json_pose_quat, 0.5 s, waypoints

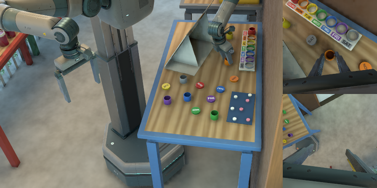R 410 -532 459, 0 0 -100, 0 -100 0, 128. L 385 393 30, 7 34 -94, 98 -21 0, 42. Base. Camera 1394 -998 1356, -59 44 -67, 67 73 -11
{"right": {"position": [0.410, -0.532, 0.459], "rotation": [0.001, -1.000, 0.000, 0.001], "gripper": 0.128}, "left": {"position": [0.385, 0.393, 0.030], "rotation": [0.112, -0.765, -0.619, -0.137], "gripper": 0.042}, "base": [0.000, 0.000, 0.000]}

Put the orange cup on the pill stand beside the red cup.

{"left": {"position": [0.384, 0.405, 0.045], "rotation": [0.113, -0.764, -0.620, -0.137], "gripper": 0.029}}
